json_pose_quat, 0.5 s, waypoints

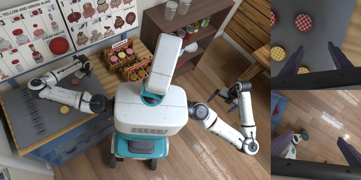R 190 -484 1007, 0 0 -100, -50 -86 0, 128. L 371 415 905, 8 13 -99, 84 -54 0, 70. Base. Camera -311 116 2054, 48 -5 -88, 4 -100 8
{"right": {"position": [0.190, -0.484, 1.007], "rotation": [0.002, -0.965, 0.261, -0.001], "gripper": 0.128}, "left": {"position": [0.371, 0.415, 0.905], "rotation": [0.038, -0.875, -0.478, -0.069], "gripper": 0.070}, "base": [0.000, 0.000, 0.000]}

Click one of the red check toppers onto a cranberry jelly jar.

{"right": {"rotation": [0.001, -0.965, 0.261, 0.000]}, "left": {"position": [0.383, 0.496, 0.880], "rotation": [0.043, -0.867, -0.490, -0.075]}}
